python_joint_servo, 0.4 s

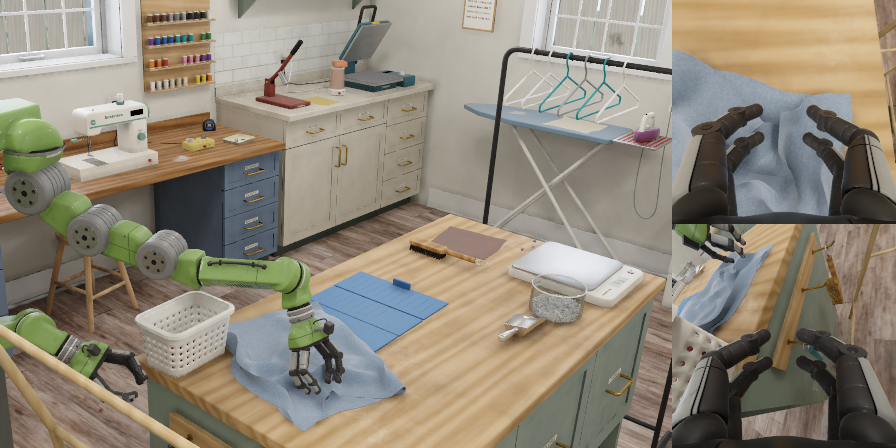R joints -51 -46 81 59 -4 -45 155, 445 180 936, 66 53 -53, 28 -83 -48, 28, tips 19 -22 146, 18 22 147, -18 22 147, -18 -22 147. L joints 26 57 8 30 39 -84 81, 752 464 951, 47 -4 -88, -9 -100 0, 48, tips 19 32 147, 18 -32 147, -18 -32 147, -18 31 147. Torso joints 728. Camera 1706 -711 1924, -58 73 -36, 77 64 5
right.servo_j([-0.887, -0.804, 1.421, 1.038, -0.074, -0.783, 2.710])
right.gripper.move(0.028)
right.move_thumb(0.019, -0.022, 0.146)
right.move_index(0.018, 0.022, 0.147)
right.move_middle(-0.018, 0.022, 0.147)
right.move_ring(-0.018, -0.022, 0.147)
left.servo_j([0.462, 0.998, 0.136, 0.524, 0.685, -1.469, 1.411])
left.gripper.move(0.048)
left.move_thumb(0.019, 0.032, 0.147)
left.move_index(0.018, -0.032, 0.147)
left.move_middle(-0.018, -0.032, 0.147)
left.move_ring(-0.018, 0.031, 0.147)
torso.move(0.728)

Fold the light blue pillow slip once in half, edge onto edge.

right.servo_j([-0.887, -0.804, 1.421, 1.038, -0.075, -0.784, 2.711])
left.servo_j([0.477, 0.979, 0.276, 0.529, 0.758, -1.717, 1.515])
left.gripper.move(0.050)
left.move_thumb(0.019, 0.033, 0.147)
left.move_index(0.018, -0.033, 0.147)
left.move_middle(-0.018, -0.033, 0.147)
left.move_ring(-0.018, 0.033, 0.147)
